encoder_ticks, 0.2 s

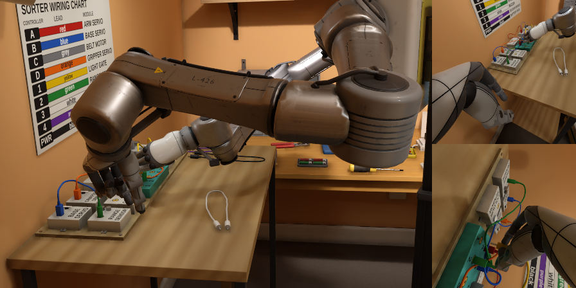R joints 59 11 -91 84 -18 -50 25, 631 205 84, 88 -5 -47, 6 100 2, 0, tips 18 41 122, 19 61 122, 7 48 68, -11 47 60. L joints -46 68 50 111 114 -73 -24, 299 605 203, -11 -32 -94, -94 34 0, 10, tips 15 -32 134, 16 -70 135, 7 -47 80, -11 -43 71. Torso joints 760. Base. Camera -271 1233 545, 52 -81 -28, -85 -53 -4
2721,2177,1012,3008,1846,1475,2331,0,18,41,122,19,61,122,7,48,68,-11,47,60,1525,2818,2611,3307,3348,1215,1773,10,15,-32,134,16,-70,135,7,-47,80,-11,-43,71,760,0,0,2048

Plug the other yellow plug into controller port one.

2701,2171,1011,2976,1798,1503,2350,0,21,69,107,25,36,106,7,49,67,-11,47,60,1525,2818,2611,3307,3348,1215,1773,11,16,-32,134,16,-70,135,7,-47,80,-11,-44,72,760,0,0,2048
